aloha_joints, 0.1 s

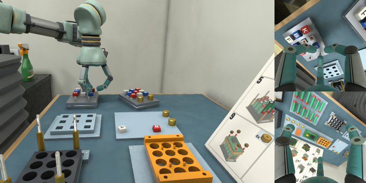R joints 121 53 -89 105 -119 140 92, 419 -292 1076, 0 0 -100, 0 100 0, 142, tips 0 -82 147, 71 41 147, -71 41 147. L joints 76 42 -72 125 -140 128 38, 400 178 847, 0 0 -100, 100 5 0, 23, tips 0 20 132, 17 -9 133, -17 -10 132. Torso joints 264. Camera 456 -429 1025, 15 95 -28, 99 -15 4
[1.325, 0.740, -1.265, 2.186, -2.443, 2.234, 0.666, 0.16, 0.000, 0.020, 0.132, 0.017, -0.009, 0.133, -0.017, -0.010, 0.132, 2.104, 0.933, -1.558, 1.838, -2.073, 2.441, 1.612, 1.00, 0.000, -0.082, 0.147, 0.071, 0.041, 0.147, -0.071, 0.041, 0.147, 0.264]

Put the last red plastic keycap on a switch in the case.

[1.327, 0.578, -1.248, 2.016, -2.523, 2.302, 0.934, 0.17, 0.000, 0.019, 0.132, 0.018, -0.010, 0.132, -0.017, -0.010, 0.132, 2.103, 0.933, -1.558, 1.838, -2.073, 2.441, 1.611, 1.00, 0.000, -0.082, 0.147, 0.071, 0.041, 0.147, -0.071, 0.041, 0.147, 0.264]
